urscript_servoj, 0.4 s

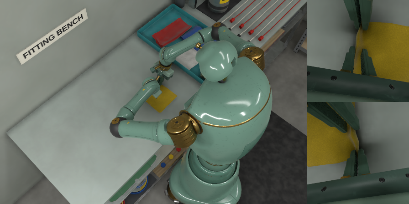R joints 78 29 -94 95 96 -72 -8, 501 -57 778, -2 30 -95, 100 7 0, 4. L joints 70 27 -90 106 66 -72 13, 493 7 783, 27 -35 -90, -96 -2 -28, 15. Torso joints 287. Base. Camera -161 704 2330, 34 -36 -87, -72 -69 1
servoj([1.3622, 0.5129, -1.6362, 1.6570, 1.6816, -1.2562, -0.1409]) # right
rq_move(245) # right
servoj([1.2197, 0.4687, -1.5712, 1.8430, 1.1460, -1.2593, 0.2232]) # left
rq_move(221) # left
set_torso([0.287])
set_base([0.000, 0.000, 0.0000])

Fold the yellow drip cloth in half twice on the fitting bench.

servoj([1.3624, 0.5130, -1.6362, 1.6568, 1.6798, -1.2558, -0.1404]) # right
rq_move(240) # right
servoj([1.1668, 0.4817, -1.5743, 1.9167, 0.9449, -1.2948, 0.3062]) # left
set_base([0.000, 0.000, 0.0001])
